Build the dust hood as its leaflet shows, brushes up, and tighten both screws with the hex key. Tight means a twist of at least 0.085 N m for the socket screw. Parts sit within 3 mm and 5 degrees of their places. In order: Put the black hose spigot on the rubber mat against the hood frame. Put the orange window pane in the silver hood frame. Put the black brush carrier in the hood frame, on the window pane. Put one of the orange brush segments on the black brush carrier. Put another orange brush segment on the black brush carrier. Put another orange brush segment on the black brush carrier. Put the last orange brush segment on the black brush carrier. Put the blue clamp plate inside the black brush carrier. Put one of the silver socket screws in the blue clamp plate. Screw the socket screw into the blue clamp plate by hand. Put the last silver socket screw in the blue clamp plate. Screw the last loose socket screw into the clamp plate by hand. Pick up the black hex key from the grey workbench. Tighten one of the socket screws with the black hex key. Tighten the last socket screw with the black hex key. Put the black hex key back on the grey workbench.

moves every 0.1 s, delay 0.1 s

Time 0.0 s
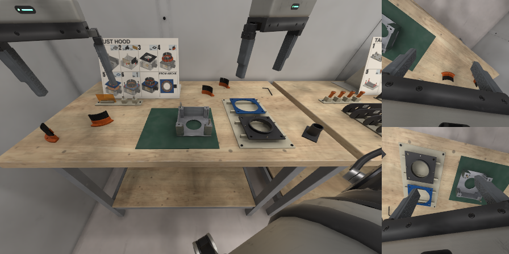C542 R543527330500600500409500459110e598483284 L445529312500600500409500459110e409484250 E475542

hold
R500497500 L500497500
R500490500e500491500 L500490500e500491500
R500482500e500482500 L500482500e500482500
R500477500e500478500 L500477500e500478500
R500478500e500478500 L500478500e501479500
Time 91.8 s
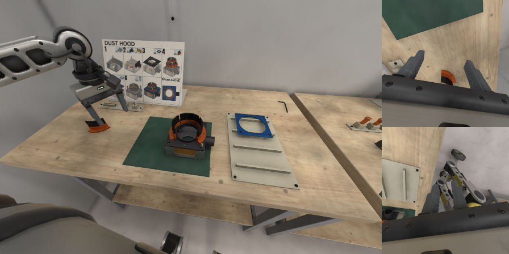C545 R593565265482598492538499407024e627529203 L429574338501600500449500414080e381529283 E517545

L455510515500464501500
L456510516500465501500
L458510516501466500500
L466516512501473500500
L477522508500482501500
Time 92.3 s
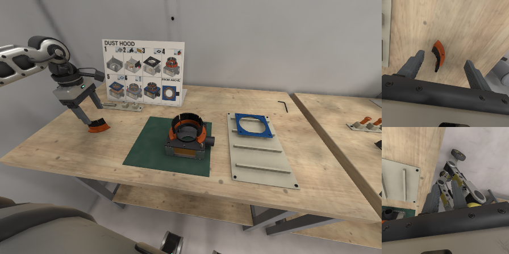C545 R593565265482598492538499407024e627529203 L407579346501600500508500400080e380530279 E517545

L489515504500491501500
L497505501
hold
hold
L502516500500498500460
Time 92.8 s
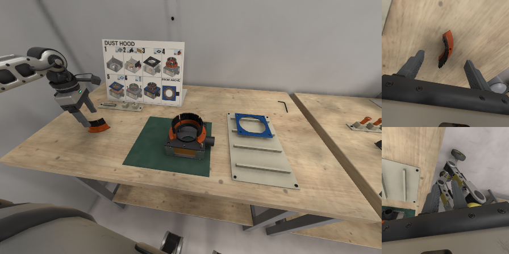C545 R593565265482598492538499407024e627529203 L400585348500600500525500403080e380531279 E517545

L504531499500496500460
L503531500500497500469
L501521500
L500511500
hold
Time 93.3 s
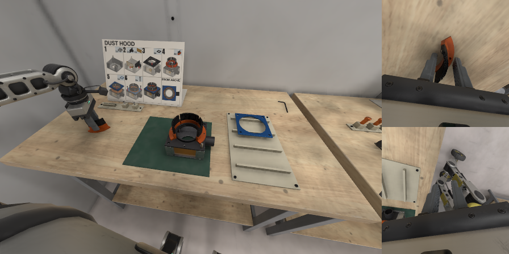C545 R593565265482598492538499407024e627529203 L402598348500600500529500404032e380532280 E517545

hold
L500499500500500500468
hold
hold
hold
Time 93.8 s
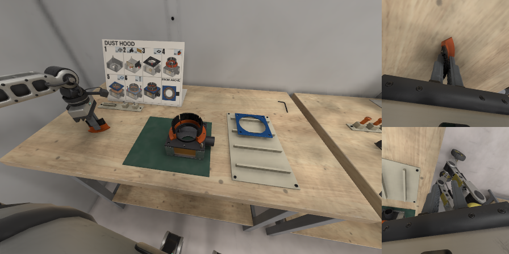C545 R593565265482598492538499407024e627529203 L402598348500600500529500404009e380532280 E517545

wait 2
L505485498500501500500
L512471496500502500500
L527471491500503500500
L540480487500505500500
L547484485500507500500
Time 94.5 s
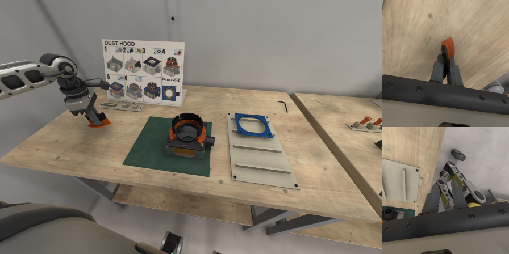C545 R593565265482598492538499407024e627529203 L412587344500600501524501403009e380531279 E517545

L548484485500507499500
Re500501500 L547483484499507499500e507494514
L548483483499507500500e510493518
L548483484500506500500e512493520
L548483484500506500500e514492523
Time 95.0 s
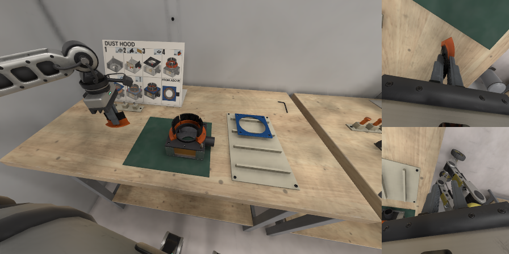C545 R593565265482598492538499407024e627529204 L439578335500600501511501401009e384528288 E517545

L547483485499507500500
L546483485499507499500
L546484484500506499500
L546484484500506499500
L547484484500507500500e531485528
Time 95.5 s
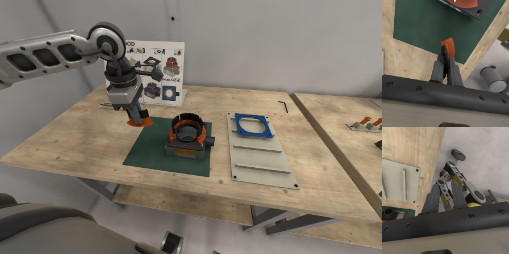C545 R593565265482598492538499407024e627529204 L464569326500600501499501400009e396523302 E517545

L547483484500507500500e535483527
L547484483500507500500e538484525
L546487483499506499500e540486522
L542496485500506499500
L535507488500505499500
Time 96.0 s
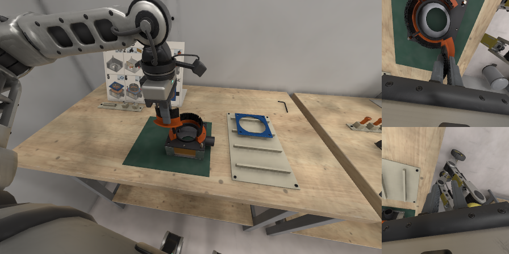C545 R593565265482598492538499407024e627529204 L487562318500600500487500401009e413516313 E517545

L523519493500503500500
L512526497
L505528499500501499500
L501525500
L499515501
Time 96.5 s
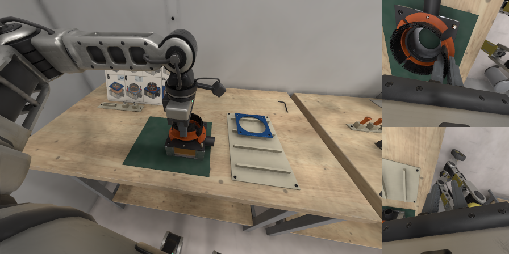C545 R593565265482598492538499407024e627529204 L496574315500600500483501401009e423520319 E517545

hold
L500500500
hold
L500500500
L501502500
L502505499500499500500
L502506499
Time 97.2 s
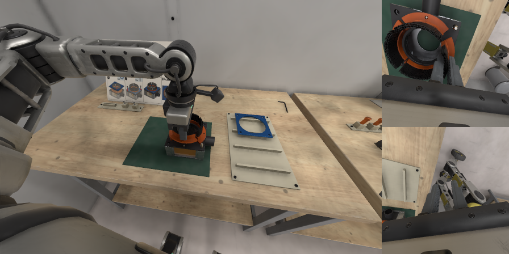C545 R593565265482598492538499407024e627529204 L496576315500600501483501401009e424521319 E517545

L502505499500499501500
L502505499500499501500
L501506500500499500500
L501506501
L500505501
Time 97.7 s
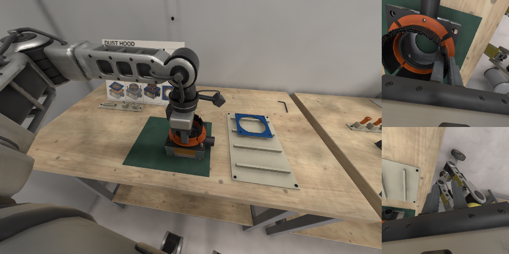C545 R593565265482598492538499407024e627529204 L497580315500600501485500401009e425523320 E517545

L500505501
L500505501
L500505501
hold
hold
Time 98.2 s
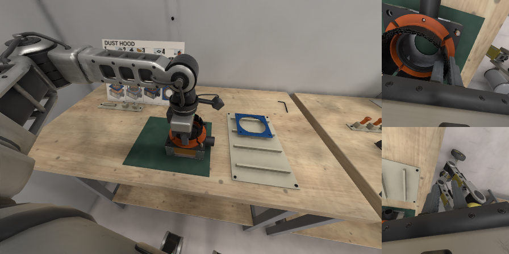C545 R593565265482598492538499407024e627529204 L497582315500600500485500401009e425524320 E517545

L500500500
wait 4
L500500501500500500515
hold
hold
hold
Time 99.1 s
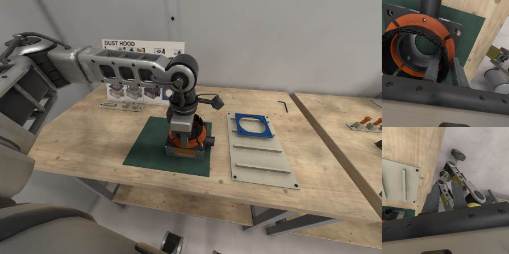C545 R593565265482598492538499407024e627529204 L497582315500600500485500401024e425524320 E517545

R499502510501497500540 L500493500
R496505530503490499540 L500477500
R494508545504484498540 L495466501
R493508550504482498528 L484466501
R493507550504482498500 L470473500
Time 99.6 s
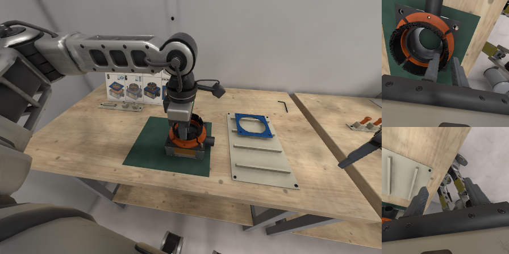C545 R591567279485599493553502415086e628530215 L495571315500600501485501401024e424520319 E517545

R492508550504482498500 L458483500
R492508550504482497500 L451491501
R493508550504482497500e485500545 L449495502
R494508551504482497500e483497542 L449495502
R495508552504482497500e479498542 L450495501
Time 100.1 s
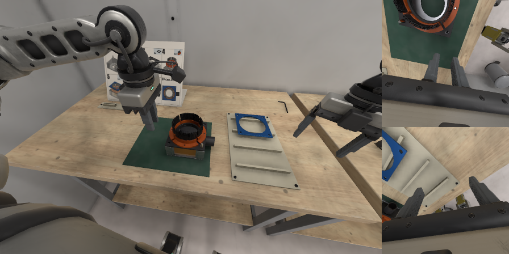C545 R587572309492600495581504441090e621532247 L468563316500600501485501401024e398521303 E517545

R494508552504482497500e476500541 L450495501
R493507551503482497500 L450495502
R494506551503482497500 L449496503
R494507551503482497500 L449497503
R495512545503483497500 L449497502
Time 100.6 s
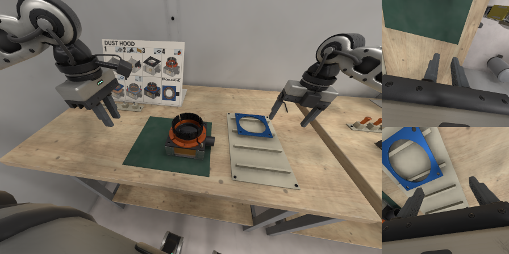C545 R583576337497600498596502471090e605531269 L440561318500600501485501401024e381527282 E517545

R496519533502487498500 L450496502
R497519520502492498500 L451495502
R499511509 L451494503
L460495502
L480497501
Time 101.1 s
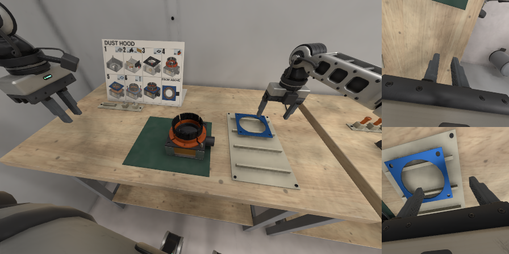C545 R582583346500600500599500485090e597533276 L414558319501600500485500401024e375532265 E517545

hold
hold
hold
hold
R501517501499500500460
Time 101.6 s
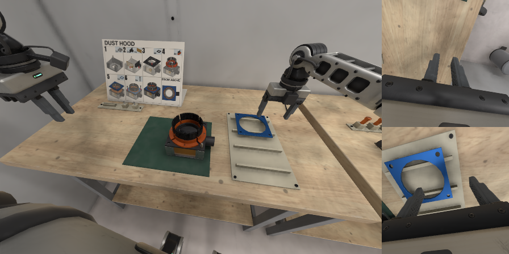C545 R582583346500600500599500484090e597533276 L413558319500600500485500401024e375532265 E517545

R501533501499500500460 L500500500
R500533501500500500464
R499522501
R499511500
R499504500
